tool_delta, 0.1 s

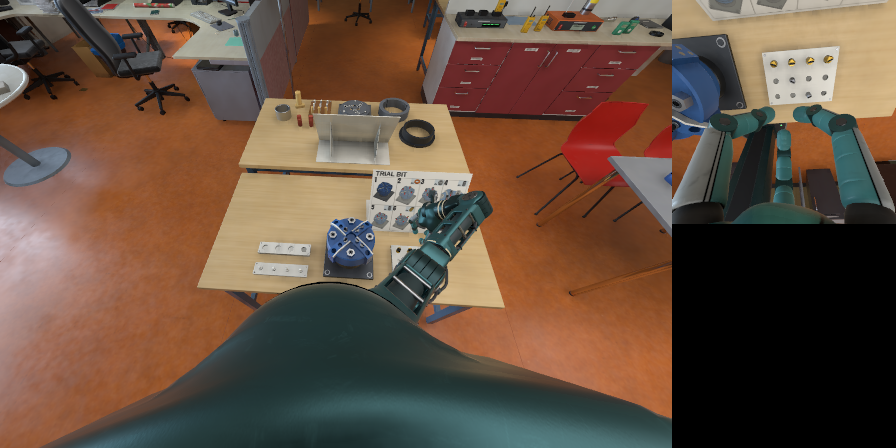R 309 706 394, 0 100 0, 79 0 -62, 26, tips 0 -21 153, 19 11 153, -18 10 152. Camera 960, 0 85 53, 100 0 0

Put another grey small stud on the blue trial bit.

R507517499500500502499t500500500i500500500m500500500
